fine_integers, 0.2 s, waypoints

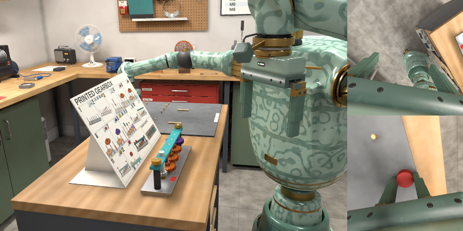R 410 -692 23, 0 0 -100, 70 -71 0, 35. L 486 305 295, 0 0 -100, 0 -100 0, 110. Base. Camera 894 715 490, -44 -84 -31, -88 47 -3
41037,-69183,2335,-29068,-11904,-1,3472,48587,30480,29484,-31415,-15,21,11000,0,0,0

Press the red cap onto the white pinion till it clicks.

41037,-69183,3835,-29150,-11684,-61,0,48580,30500,29488,-31418,-19,18,11000,9,-46,5
